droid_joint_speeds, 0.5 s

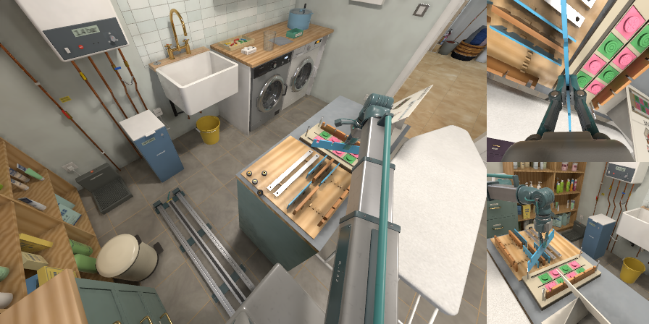R joints -23 98 151 155 2 -96 79, 752 311 1006, 3 4 -100, 83 56 4, 4. Torso joints 630. Base. Camera 6 225 1613, 42 45 -79, 73 -68 0

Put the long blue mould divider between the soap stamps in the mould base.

[0.00, -0.08, 0.069, 0.068, 0.02, 0.12, 0.71, 1.00, 0.000, 0.000, 0.000, 0.000]
